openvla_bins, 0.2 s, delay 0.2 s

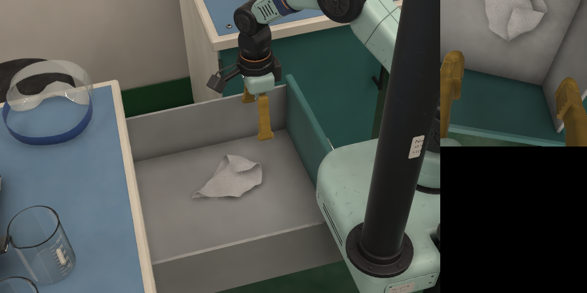R 72 -62 1099, 7 70 71, -23 -68 70, 100. Camera 889, -7 -70 -71

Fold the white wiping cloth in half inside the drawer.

124 135 129 133 141 140 178
